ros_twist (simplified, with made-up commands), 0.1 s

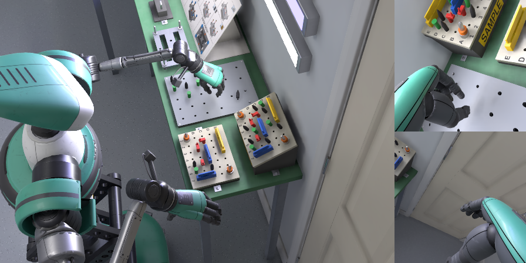R 350 -224 341, 0 0 -100, 100 0 0, 96, tips 15 -12 123, 21 106 124, 4 106 125, -13 107 122, -28 104 102. L 489 365 53, 8 11 -99, -89 46 -2, 6, tips 15 -32 124, 15 -62 126, 7 -43 73, -10 -41 62, -21 -40 56. Base. Camera 336 -831 1652, 4 55 -84, 99 -14 -4

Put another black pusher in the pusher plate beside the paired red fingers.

right_twist: {linear: {x: 0.000, y: 0.000, z: 0.000}, angular: {x: 0.00, y: 0.00, z: 0.00}}
right_gripper: {position: 0.096}
right_thumb: {thumb_x: 0.000, thumb_y: 0.000, thumb_z: 0.000}
right_index: {index_x: 0.000, index_y: 0.000, index_z: 0.000}
right_middle: {middle_x: 0.000, middle_y: 0.000, middle_z: 0.000}
right_ring: {ring_x: 0.000, ring_y: 0.000, ring_z: 0.000}
right_little: {little_x: 0.000, little_y: 0.000, little_z: 0.000}
left_twist: {linear: {x: 0.185, y: 0.013, z: -0.001}, angular: {x: 0.84, y: -0.23, z: 0.74}}
left_gripper: {position: 0.009}
left_thumb: {thumb_x: 0.000, thumb_y: 0.000, thumb_z: 0.000}
left_index: {index_x: 0.000, index_y: 0.000, index_z: 0.000}
left_middle: {middle_x: 0.000, middle_y: 0.002, middle_z: 0.012}
left_ring: {ring_x: 0.000, ring_y: 0.000, ring_z: 0.000}
left_little: {little_x: 0.000, little_y: 0.000, little_z: 0.000}
cmd_vel: {linear: {x: 0.000, y: 0.000}, angular: {z: 0.00}}
